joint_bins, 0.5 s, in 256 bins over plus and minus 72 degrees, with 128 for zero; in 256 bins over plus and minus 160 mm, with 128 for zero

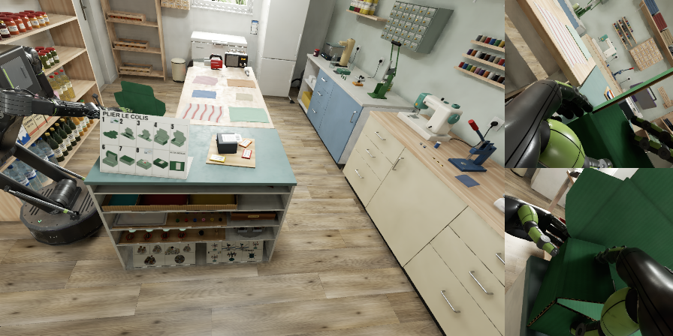R joints 94 36 -119 96 121 -7 -32, 522 -24 934, 16 31 -94, 42 83 35, 96, tips 14 15 125, 20 118 118, 4 143 112, -16 136 106, -36 119 90. L joints -4 11 -17 103 -27 -4 132, 519 92 921, 60 -79 9, -80 -60 6, 65, tips 16 -7 125, 21 -86 125, 4 -88 125, -12 -93 122, -27 -88 110. Torso joints 443. Base. Camera 1001 -1382 1701, 21 75 -63, 98 -17 12

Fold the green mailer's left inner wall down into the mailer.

133 124 122 127 128 128 132 255 128 128 128 128 128 128 128 128 128 128 128 128 128 128 128 128 123 132 123 124 137 124 170 128 128 128 128 128 128 128 128 128 128 128 128 128 128 128 128 128 128 128
